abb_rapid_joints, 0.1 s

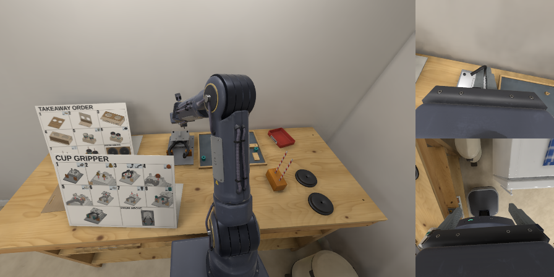R joints -39 18 -3 97 -16 78 41, 373 -49 254, 0 0 -100, 0 -100 0, 110. L joints 93 12 -21 97 73 21 -74, -80 759 160, -5 70 -71, 100 8 0, 4. Torso joints 529. Base. Head 84 45. Camera -21 83 685, 7 70 -71, 99 -11 0
T_ROB_R: MoveAbsJ [-38.7,18.1,-3.0,96.7,-15.6,77.7,40.8], vmax, fine, tool0;
T_ROB_R: g_MoveTo 110.0;
T_ROB_L: MoveAbsJ [92.8,12.5,-21.2,97.0,72.9,21.0,-74.3], vmax, fine, tool0;
T_ROB_L: g_MoveTo 4.3;
Set_torso [528.9];
Set_base [0.0,0.0,0.0];
Set_head [83.9,44.9];

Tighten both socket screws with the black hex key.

T_ROB_L: MoveAbsJ [89.6,12.1,-21.2,98.5,71.1,15.8,-69.6], vmax, fine, tool0;
T_ROB_L: g_MoveTo 0.2;
